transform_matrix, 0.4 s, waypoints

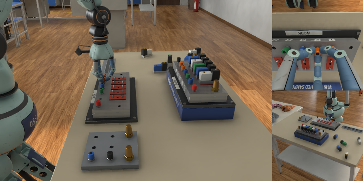R 321 133 892, -1 0 -100, 56 83 0, 10, tips 0 -13 146, 11 6 146, -11 7 146. Base. Camera 381 -812 1294, 7 89 -44, 100 -9 -2
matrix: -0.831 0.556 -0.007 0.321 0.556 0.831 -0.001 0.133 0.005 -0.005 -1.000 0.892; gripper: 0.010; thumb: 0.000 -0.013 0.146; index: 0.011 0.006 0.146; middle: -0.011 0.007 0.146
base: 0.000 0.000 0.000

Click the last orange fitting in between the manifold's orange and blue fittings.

matrix: -0.836 0.548 -0.002 0.321 0.548 0.836 0.003 0.133 0.003 0.001 -1.000 0.880; gripper: 0.000; thumb: 0.000 -0.001 0.139; index: -0.004 -0.003 0.136; middle: 0.005 -0.003 0.136
